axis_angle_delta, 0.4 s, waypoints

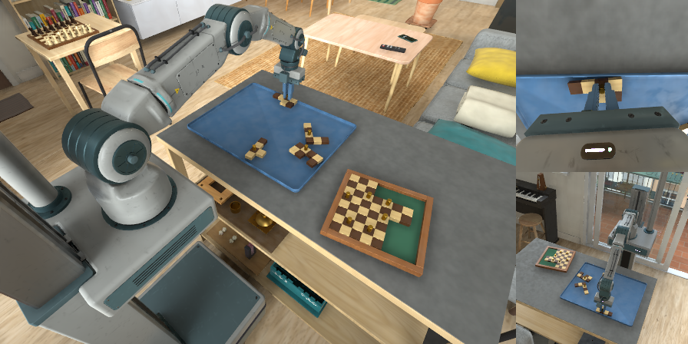R 757 79 33, 0 0 -100, 7 -100 0, 10. Base. Camera -40 -448 637, 50 44 -74, 64 -77 -3

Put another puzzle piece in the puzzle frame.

position: -0.4 -0.9 4.9; rotation: 0.02 0.13 -0.99 2.8; gripper: 0.0
base: 0.0 0.0 0.0
